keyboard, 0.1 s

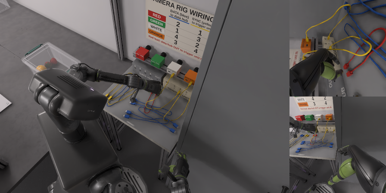R 101 950 312, -44 78 44, 71 0 70, 96, tips 15 -12 123, 21 106 124, 4 106 125, -13 107 122, -28 104 102. L 62 1039 796, 21 79 58, -94 0 34, 9, tips 15 -30 124, 15 -64 125, 6 -43 74, -10 -41 66, -22 -39 59. Base. Camera 1085, -1 81 58, 100 1 0

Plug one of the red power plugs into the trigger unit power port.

L> f3 w1 x1
